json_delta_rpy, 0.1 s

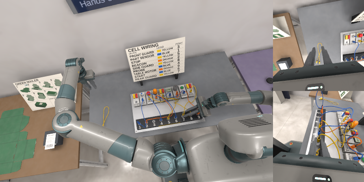R 360 25 83, 0 74 -67, 100 1 0, 13. L 599 624 278, 0 0 -100, 0 -100 0, 26. Base. Camera 29 250 1163, 47 7 -88, -13 -98 -15

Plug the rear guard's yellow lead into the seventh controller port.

{"right": {"position": {"x": 0.1, "y": 0.0, "z": -3.3}, "grip": 0.00}}
